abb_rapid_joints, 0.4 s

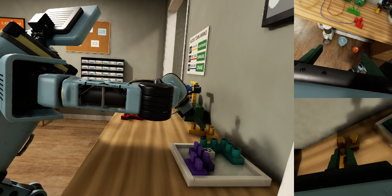R joints 122 58 -86 94 -136 94 91, 633 -484 45, 38 -59 -71, -84 -54 0, 19. L joints 112 78 -11 143 -60 89 34, 318 250 263, 56 -46 -69, -64 -77 0, 110. Torso joints 279. Base. Camera -71 -847 269, 70 70 -16, 71 -70 6
T_ROB_R: MoveAbsJ [121.6,57.6,-85.7,93.7,-136.1,93.6,91.4], vmax, fine, tool0;
T_ROB_R: g_MoveTo 19.3;
T_ROB_L: MoveAbsJ [111.8,78.5,-11.0,143.2,-60.2,89.2,34.5], vmax, fine, tool0;
T_ROB_L: g_MoveTo 110.0;
Set_torso [279.4];
Set_base [0.0,0.0,0.0];

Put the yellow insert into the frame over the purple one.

T_ROB_R: MoveAbsJ [126.3,57.4,-85.3,93.4,-133.6,96.7,88.5], vmax, fine, tool0;
T_ROB_R: g_MoveTo 10.0;
T_ROB_L: MoveAbsJ [111.3,78.7,-10.9,143.3,-60.3,89.0,34.3], vmax, fine, tool0;
Set_torso [280.5];
